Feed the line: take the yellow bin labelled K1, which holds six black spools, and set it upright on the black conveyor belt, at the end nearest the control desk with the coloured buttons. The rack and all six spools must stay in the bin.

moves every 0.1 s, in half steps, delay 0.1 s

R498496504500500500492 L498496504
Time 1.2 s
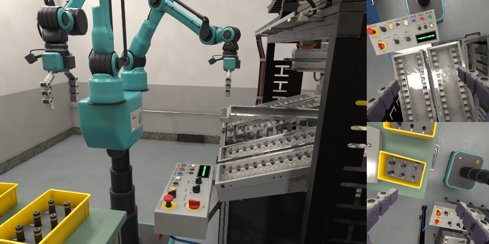C515 R411544457500600500517500599116e419429546 L555550552500600500517500599116e476445608

R499502498499496498500 L498496518
R501510490501490497485 L498496540500502500500
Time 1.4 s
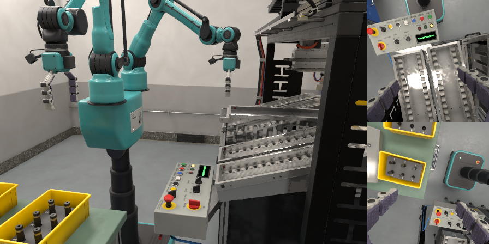C515 R411544457500600500517500599113e419429546 L555550552500600500517500599116e476445608

R502520477501482494500 L500494572500506500500
R502530467503476493492 L499492601500508500500
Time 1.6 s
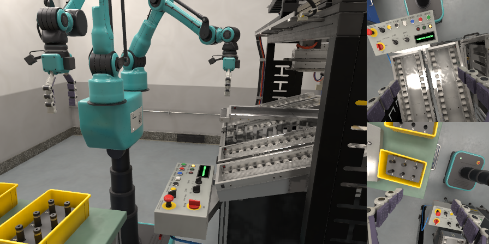C515 R411545456501600500514500599101e419429545 L555550556500600500518500598116e476444609

R504538459502470492500 L500492624500510500500
R505544453502466492492 L499492637500510500500
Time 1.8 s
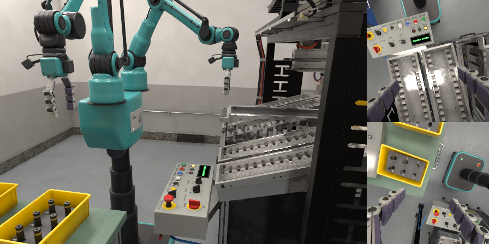C515 R411549451503600502504498600093e418430536 L555549567500600500521500598116e473441615

R508546450503464491500 L498492643500510500500
R508548450503462491493 L499492644500510500500
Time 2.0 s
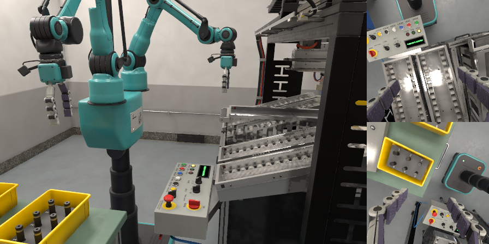C515 R412552448505600502497498600086e417430533 L555549575500600500523500597116e472440617

R508548450503462491500 L499492644500510500500
R508550450503462491492 L501494643502510499500
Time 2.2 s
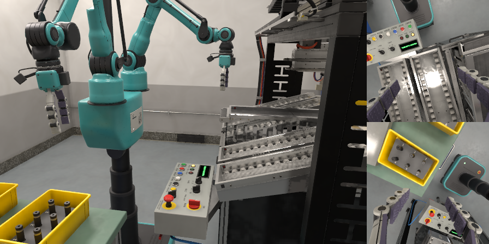C515 R413556444507600504486497599079e416432525 L555548587500600499526501597116e470438622

R509550451506462491500 L500494646502510499500
R508550450506462491492 L500492646503512501500
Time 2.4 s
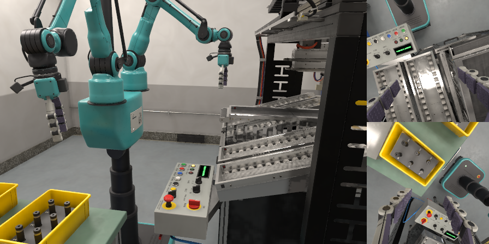C515 R414561440509599507475496597071e416435517 L555548599500600499529501596116e468436626

R508548450506462491500 L498492647503512501500
R508548450506462491493 L498492647503510501500
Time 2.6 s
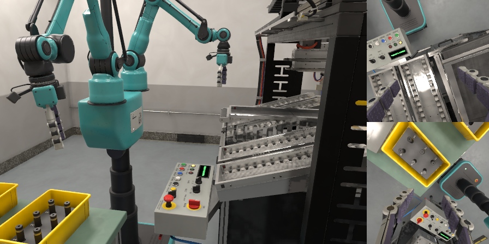C515 R414565435511599510464494593063e415439509 L556548611500600499532501595116e467435630

R508548450507462493500 L498492647502510499500
R508548450507462493492 L498492647502510499500
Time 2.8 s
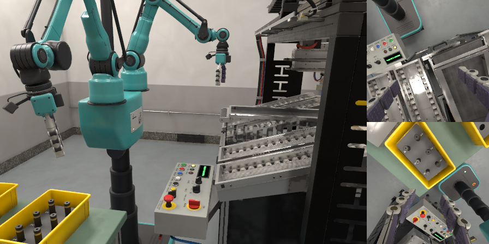C515 R415571430512598514451493587056e414445499 L556547626500600499536501593116e465434635

R508548450507462493500 L498492647502510499500
R506550448508462495493 L498492647503510501500
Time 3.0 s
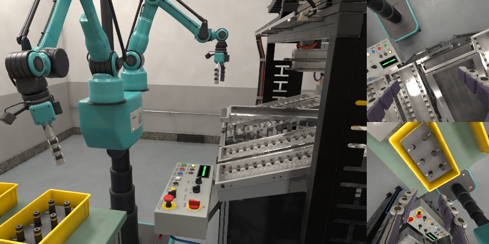C515 R416574426512598517444493583048e414447495 L556547635500600499538501592116e465434636

R505550449508462495500 L500492646503510501500
R505550449507462496492 L500492646503510501500
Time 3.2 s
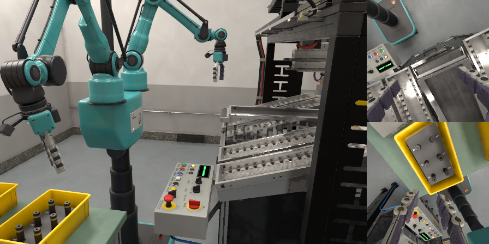C515 R417578422512597521435491576042e414453489 L556546646500600499541501591116e464434639

R506550451507462496500 L500494646502512499500
R506550451509462496492 L500494646502512499500
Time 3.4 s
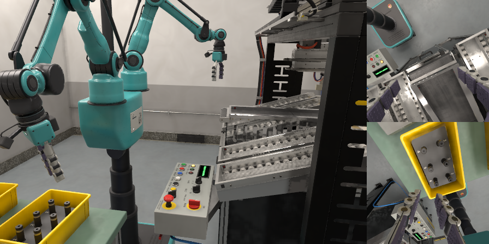C515 R417583417510596524427491568034e415459484 L556546658500600499544501590116e465434642

R508550450509462496500 L500494646502510499500
R508550450511462498500 L502494645503510501500
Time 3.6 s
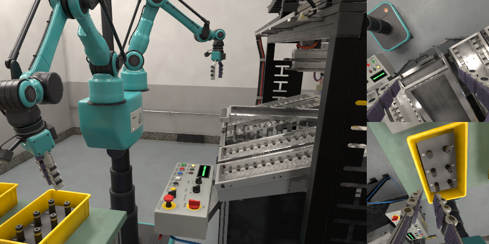C515 R418587413509596528420490559026e415465478 L556545670500600499547501588116e466435645

R506550448509460499500 L502492645503510501500
R506550448509462499500 L502492645500510500500
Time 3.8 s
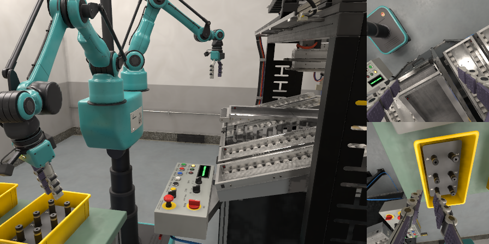C515 R419592409506594532414488550026e416472474 L556545682500600499549501587116e468436649

R506548451509462499500 L501494643500510500500
R505544453507466500500 L501494640502510499500
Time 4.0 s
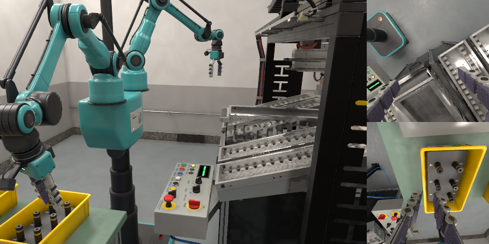C515 R419596404502593535409487539026e418480469 L556545694500600499552501585116e470438653

R505538461507470500500 L499494625502510499500
R505530468504476499500 L499494604502508499500
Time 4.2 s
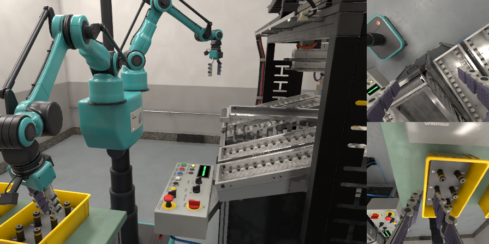C515 R420600400499593538405487530026e419488466 L557544705500600499555501584116e472440658

R503520479503484501500 L498494573
hold
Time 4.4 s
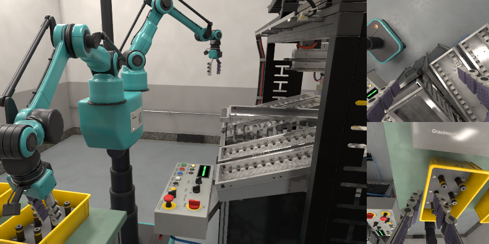C515 R420603397496592539404486523026e420495464 L557544713500600499557501582116e473442662

R498502497500496500500
hold
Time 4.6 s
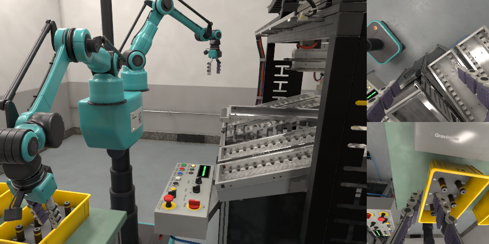C515 R421604396495592540403486521026e421498463 L557544716500600499557501582116e474443663

hold
hold
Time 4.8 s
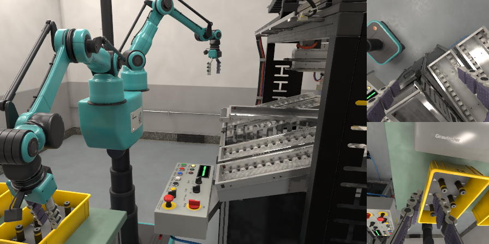C515 R421604396495592540403486520026e421498463 L557544716500600499557501582116e474443664

R499496503
hold
R498494504 L498498504
R498492504 L496496505
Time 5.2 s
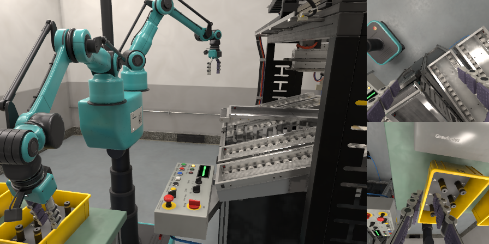C515 R421604396495592540403486520026e421498463 L557544716500600499557500582116e474443663

hold
R498494504
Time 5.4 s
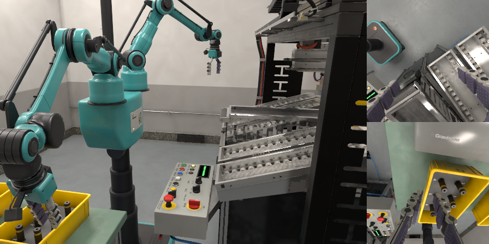C515 R421604396495592540403486520026e421498463 L557544716500600500557500582116e474443663

hold
L499498503
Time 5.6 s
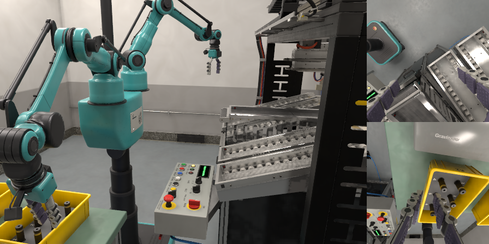C515 R420603397495592540403486520026e421497463 L556543717500600499557500582116e474442663

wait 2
R500502514
R504510531
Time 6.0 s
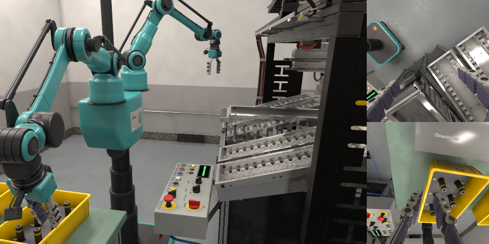C515 R420603397495592540403486520026e421497463 L557543717500600499557500582116e474443664

R507524551500498500500
R511534567
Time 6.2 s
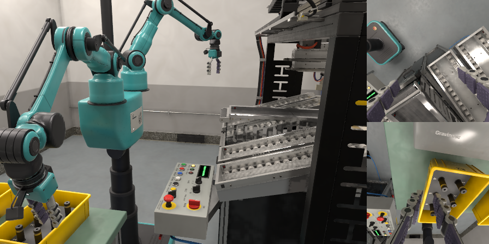C515 R421605399495592539403486520026e421495464 L557543716500600500557500582116e474443664

R511544574500498500500
R508550574500498500500
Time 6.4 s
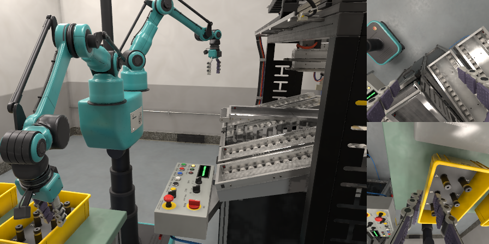C515 R422607403495592539403486520026e422494464 L557543717500600500557500582116e474443664

R504552564
R502548554
